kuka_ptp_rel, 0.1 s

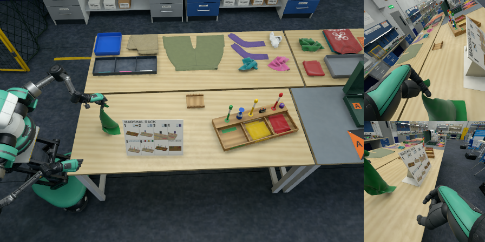R joints 60 87 -54 134 78 -43 62, 434 -173 216, -1 55 -83, 100 1 0, 20, tips 15 23 124, 15 71 125, 6 44 74, -10 40 66, -22 39 59. L joints 103 48 -84 106 50 -96 93, 578 203 286, 20 -1 -98, -78 -61 -16, 0, tips 6 -61 116, 22 -25 112, 6 -52 68, -10 -43 56, -22 -42 51. Torso joints 257. Base. Camera 1079 -851 1725, 2 53 -84, 100 -4 0

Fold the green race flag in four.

R: PTP_REL {A1 -0.25, A2 0.70, A3 -0.12, A4 0.09, A5 0.89, A6 1.19, A7 -0.47}
R: GRIP(20.8)
L: PTP_REL {A1 0.47, A2 0.26, A3 1.09, A4 2.07, A5 0.61, A6 -0.83, A7 0.86}
